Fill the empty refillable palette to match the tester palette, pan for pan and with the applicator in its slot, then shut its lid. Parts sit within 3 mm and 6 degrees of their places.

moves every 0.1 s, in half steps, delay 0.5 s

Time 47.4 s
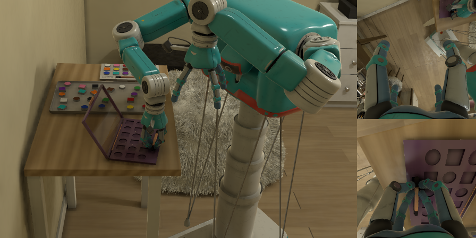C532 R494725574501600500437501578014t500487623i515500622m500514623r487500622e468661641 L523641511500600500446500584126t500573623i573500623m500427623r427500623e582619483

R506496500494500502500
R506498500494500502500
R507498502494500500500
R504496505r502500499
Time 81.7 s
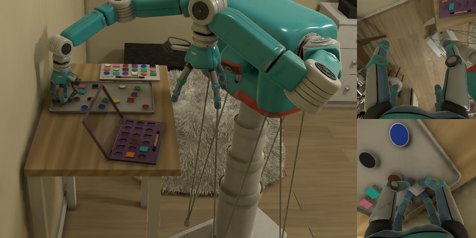C532 R408726643500600500400500493023t500482624i518500624m500519624r481500624e459650689 L523641511500600500446500584126t500573623i573500623m500427623r427500623e581619483

R593482499500504500500
R607494497500504500500
R609494495500504500500
R613494488499504498500
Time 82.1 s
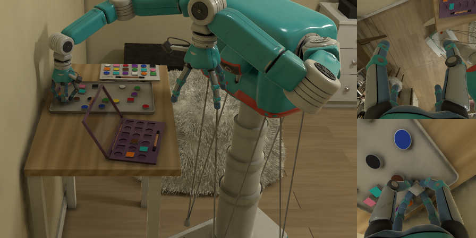C532 R412723642500600500400500494023t500482623i518500623m500519623r482500623e459646692 L523641511500600500446500584126t500573623i573500623m500427623r427500623e581619483

R615494481499506498500
R608496470
R603500459500504500500e492512479
R595500447500504500500e486518462
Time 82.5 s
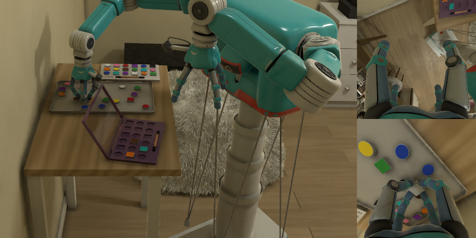C532 R430721642499600500400499497023t500482623i518500623m500519623r482500623e462643701 L523641511500600500446500584126t500573623i573500623m500427623r427500623e582619483

R590498436500506500500e481526447
R580496422499506498500
R571496410499504498500
R561498404500504500500
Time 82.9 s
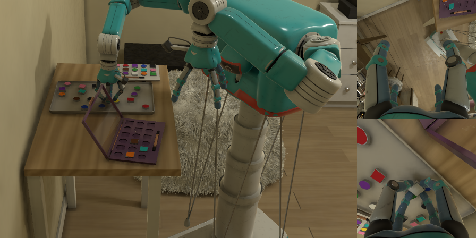C532 R456721636500600500400500500023t500482623i518500623m500519623r482500623e463643704 L523641511500600500446500584126t500573623i573500623m500427623r427500623e582619483

R555498400500504500500
R549498397500504500500
R541496401498504501500e506518395
R533502416498504501500
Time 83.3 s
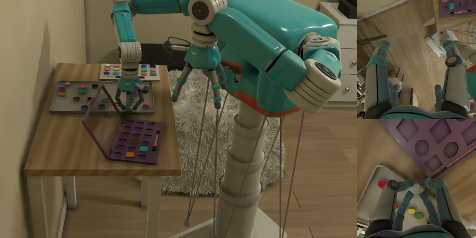C532 R474721620500600500400500504023t500482623i518500623m500519623r482500623e459650689 L523641511500600500446500584126t500573623i573500623m500427623r427500623e582619483

R526508437500504500500
R517514464
R508514485
R502508499
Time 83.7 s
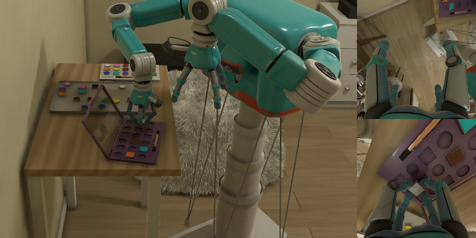C532 R485721599500600500400500507023t500482623i518500623m500519623r482500623e459656665 L523641511500600500446500584126t500573623i573500623m500427623r427500623e582619483

R501504502
R501500502498500501500
hold
hold
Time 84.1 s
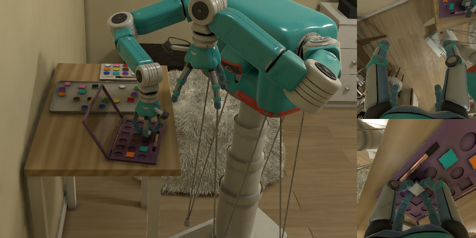C532 R489724590500600501400500509023t500482623i518500623m500519623r482500623e462659656 L523641511500600500446500584126t500573623i573500623m500427623r427500623e582619483

R501498502t500502499i497500499m500497499r503500499
Rt500501500i499500500m500499500r501500500
R501496502t500499500i501500500m500501500r499500500
R502494499t500498500i502500500m500502500r498500500
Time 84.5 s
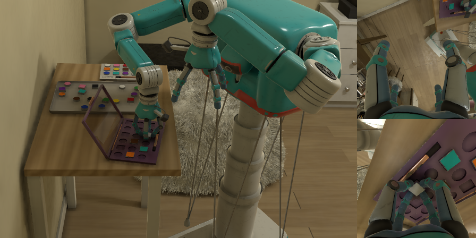C532 R489725590500600500400500509023t500483623i518500623m500519623r482500623e462660656 L523641511500600500446500584126t500573623i573500623m500427623r427500623e582619483

R507492494t500496500i504500500m500504500r496500500
R511492489t500496500i504500500m500504500r496500500
R509492489i503500500m500502500
R507494494m500501500
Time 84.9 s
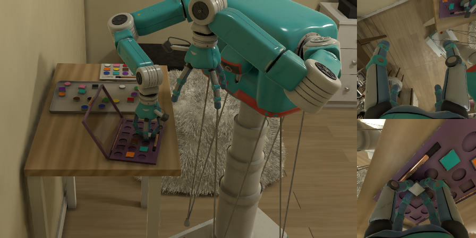C532 R489725590500600500400500509024t500482623i519500623m500519623r481500623e462660656 L523641511500600500446500584126t500573623i573500623m500427623r427500623e582619483

R504490499t500497501
R502484501t500496501
R497474511
R490468524500498500500t500499500
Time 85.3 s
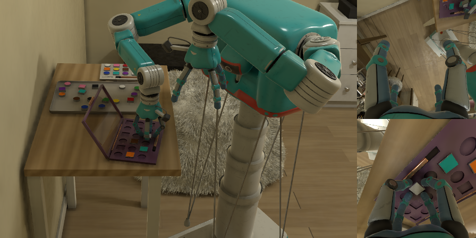C532 R490725588500600500400500509030t500479623i522500623m500523623r478500623e462660655 L523641511500600500446500584126t500573623i573500623m500427623r427500623e582619483

R480468547500496500500
R467474569500494500500t500501500
R458486588500494500500e486472591
R454496596500494500500
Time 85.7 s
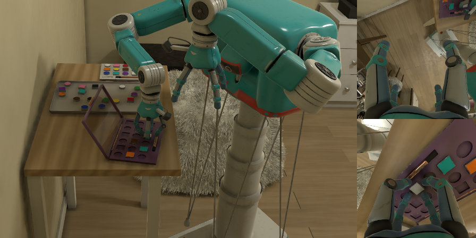C532 R490722588500600500400500509033t500476624i523500623m500523623r477500623e462658655 L523641511500600500446500584126t500573623i573500623m500427623r427500623e582619483

R452496598502494499500
R450494597502494499500
R446496596500494500500
R442500597500494500500
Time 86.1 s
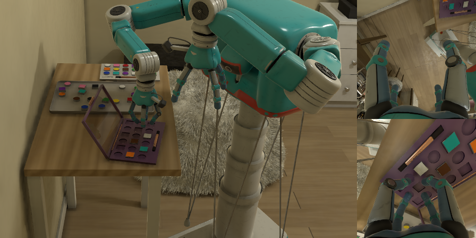C532 R483717602500600500400500505033t500477624i523500623m500523623r477500623e458653669 L523641511500600500446500584126t500573623i573500623m500427623r427500623e582619483

R441498593500494500500
R438494590500494500500e528454579
R436494590500494500500
R436494592500494500500
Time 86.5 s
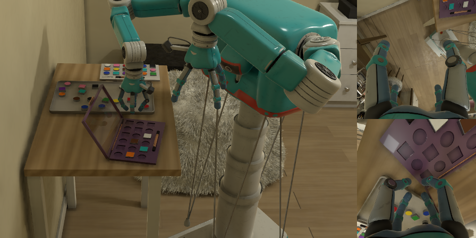C532 R471717622500600500400500501033t500477624i523500623m500523623r477500623e459647692 L523641511500600500446500584126t500573623i573500623m500427623r427500623e582619483

R436494592501492502500
R436496590501492502500
R439498587502494499500
R442498582500494500500
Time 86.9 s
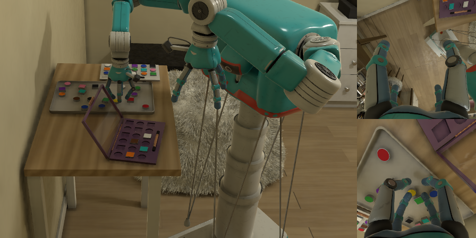C532 R457717642500600500400500496033t500477624i523500623m500523623r477500623e465639710 L523641511500600500446500584126t500573623i573500623m500427623r427500623e581620483

R449504572500494500500
R460510557
R475510536500498500500
R486508518
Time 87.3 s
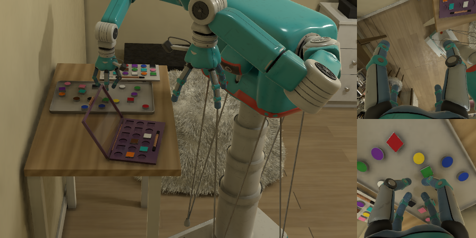C532 R445717659500600500400500491033t500477624i523500623m500523623r477500623e470634718 L523641511500600500446500584126t500573623i573500623m500427623r427500623e581619483

R494506508
R499504502
hold
R502498499
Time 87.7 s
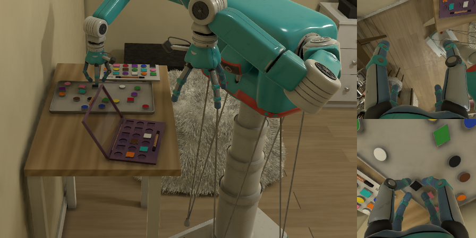C532 R434719673501600500401500488033t500477624i523500623m500523623r477500623e474632723 L523641511500600500446500584126t500573623i573500623m500427623r427500623e581620483

hold
hold
R500506500500498500500
R500516500
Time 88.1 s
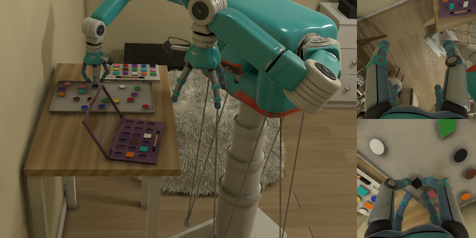C532 R433720674501600500401501488033t500477624i523500623m500523623r477500623e474633723 L523641511500600500446500584126t500573623i573500623m500427623r427500623e581620483

R500522500
R500520500
R500514500
R501506502
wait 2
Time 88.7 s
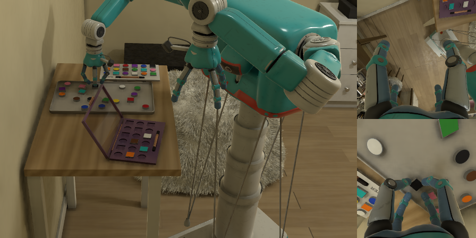C532 R433723674501600500401501487033t500477624i523500623m500523623r477500623e473635722 L523641511500600500446500584126t500573623i573500623m500427623r427500623e581620483

R502500499t500506500i495500500m500495500r505500500
hold
Rt500506500i495500500m500495500r505500500
Rt500506500i495500500m500495500r505500500
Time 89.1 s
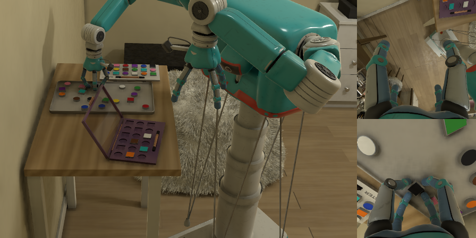C532 R433726674500600500401500487033t500477624i523500623m500523623r477500623e473636722 L523641511500600500446500584126t500573623i573500623m500427623r427500623e581620483

R501496502t500501500i494500500m500499500r501500500
R501492502t500503498i497500498m500496498r504500498
R503482495501500502500t500504497i495500497m500494497r506500497
R510470485501502502500i496500497e498482499
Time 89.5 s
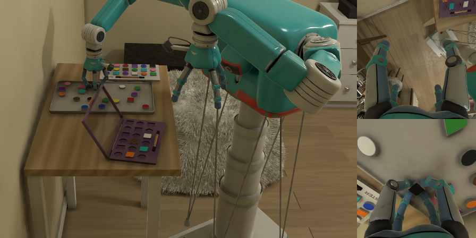C532 R433726674500600500401500487024t500482624i519500623m500519623r481500623e473636722 L523641511500600500446500584126t500573623i573500623m500427623r427500623e581620483

R524468466500504500500m500495498r505500498
R540476443500506500500t500504499
R554486425500508500500
R559492421500508500500
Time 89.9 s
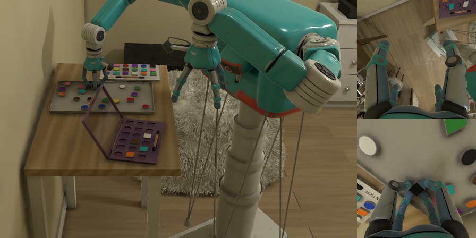C532 R433725673500600500401500487023t500483623i518500623m500519623r481500623e473635722 L522641511500600500446500584126t500573623i573500623m500427623r427500623e581620483

R565496420500508500500
R569498419500508500500
R568498417500510500500e470524452
R566498417500510500500
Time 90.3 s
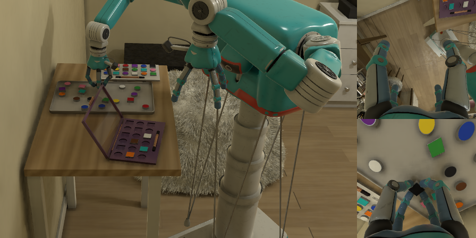C532 R441720662500600500400500491022t500483623i518500623m500519623r482500623e471634720 L523641511500600500446500584126t500573623i573500623m500427623r427500623e582619483

R566498415499508498500
R561496413498508499500
R552498411498508501500
R539498408500508500500
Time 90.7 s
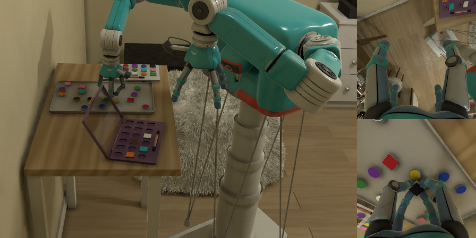C532 R455721645500600500400500498022t500483624i518500623m500519623r482500623e466640711 L523641511500600500446500584126t500573623i573500623m500427623r427500623e582619483

R524502415500508500500
R511510435500508500500
R501514458
R499514482
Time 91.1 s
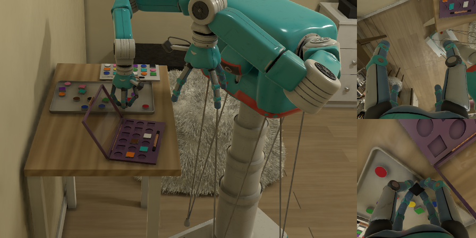C532 R468721627500600500400500504022t500483624i518500623m500519623r482500623e460648696 L523641511500600500446500584126t500573623i573500623m500427623r427500623e581620484

R501510496
R502506501
hold
R501498502
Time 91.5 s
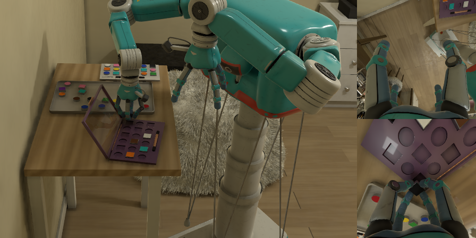C532 R471723612500600501400500509022t500483624i518500623m500519623r482500623e459654681 L523641511500600500446500584126t500573623i573500623m500427623r427500623e581620483

hold
hold
R501498502t500502499i498500499m500497499r502500499
Rt500499500i499500500m500499500r501500500
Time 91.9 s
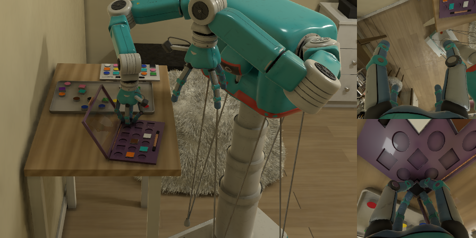C532 R472725611500600500400500509022t500483624i518500623m500519623r482500623e459655681 L523641511500600500446500584126t500573623i573500623m500427623r427500623e581620483

R501496502t500498500i502500500m500502500r498500500
R502494499t500497500i503500500m500503500r497500500
R506494492t500496500i504500500m500504500r496500500
R508494485t500495500i504500500m500505500r496500500
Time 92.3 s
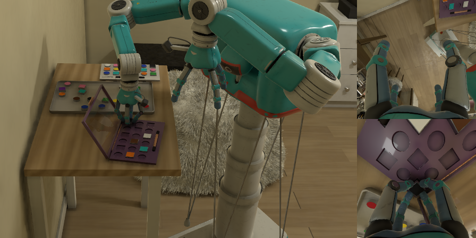C532 R471725611500600500400500509022t500483624i518500623m500519623r482500623e459655681 L523641511500600500446500584126t500573623i573500623m500427623r427500623e581620483

R509494487t500497500m500502500r498500500
R508492492
R503488497
R501482502500502500500
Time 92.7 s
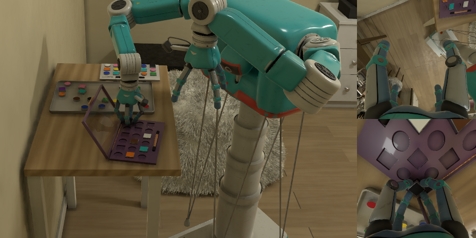C532 R472725611500600500400500509028t500480624i520500623m500521623r479500623e459655680 L523641511500600500446500584126t500573623i573500623m500427623r427500623e581620483

R500476508500508500500
R499470519500516500500e498478517
R496470538500526500500
R493474556500532500500
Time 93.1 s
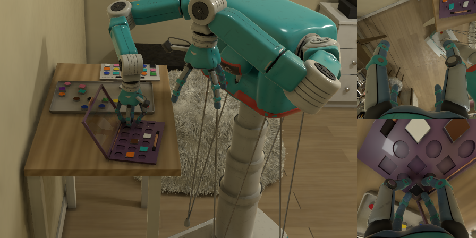C532 R473724609500600500400500509033t500477624i523500623m500523623r477500623e459655678 L523641511500600500446500584126t500573623i573500623m500427623r427500623e581620483

R489482567500536500500
R484490569500536500500
R477496568500536500500
R472498566500534500500
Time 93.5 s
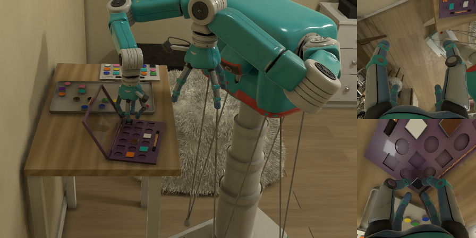C532 R472719613500600500402500520033t500477624i523500623m500523623r477500623e458651683 L523641511500600500446500584126t500573623i573500623m500427623r427500623e582619483

R467496561500536500500
R462496558500536500500
R457496555500536500500
R454494552500536500500
